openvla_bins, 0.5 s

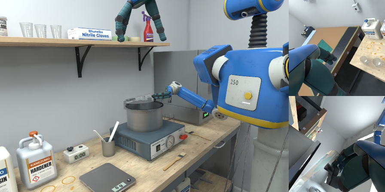R 63 1 1106, -93 16 -33, 35 8 -93, 20, tips 15 29 124, 21 66 125, 4 62 125. L -4 -154 491, 4 98 21, 93 -11 36, 96, tips 15 12 123, 21 -106 124, 4 -106 125. Base. Camera 549, -4 -98 -21

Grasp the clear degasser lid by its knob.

126 118 128 120 130 120 14 128 128 128 128 128 128 128 128 128 128 128 128 128 128 128 255 128 128 128 128 128 128 128 128 128 128 128 128
